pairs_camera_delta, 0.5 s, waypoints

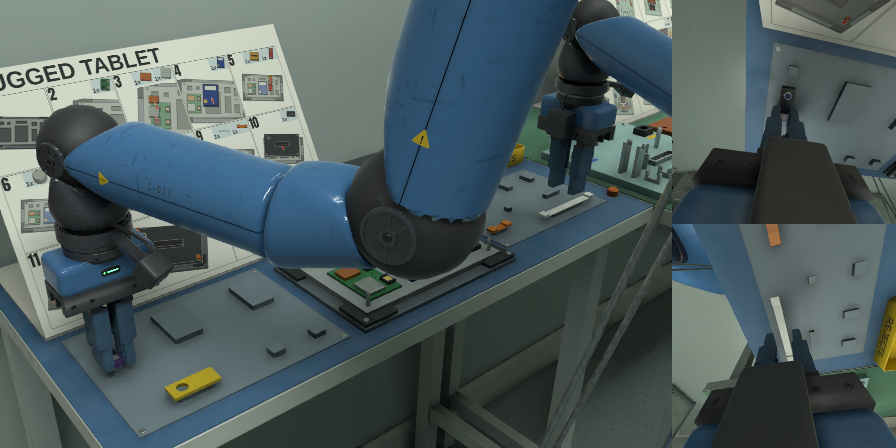R 338 -63 1092, -1 90 44, -61 -36 71, 24. L -227 131 764, 0 89 45, 77 -28 57, 12. Base. Camera 487, 0 -89 -45

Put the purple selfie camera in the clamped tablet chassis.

R: position x=+6 y=+9 z=+8 rotation rx=+0.5 ry=-1.6 rz=-1.4 | L: position x=+0 y=+0 z=+0 rotation rx=+0.0 ry=+0.0 rz=+0.1 grip=-12 | base forward=+0 left=+0 turn_left=+0.0
